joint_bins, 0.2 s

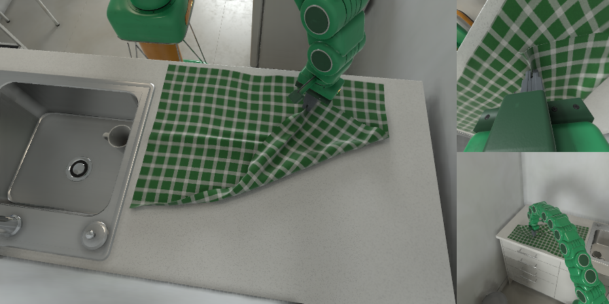R joints 36 17 2 13 -3 26 -98, 632 -462 943, 0 1 -100, 86 -51 0, 3. Camera 491 -854 1564, -9 34 -93, 99 13 -5

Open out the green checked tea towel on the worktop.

128 129 128 122 127 134 140 8
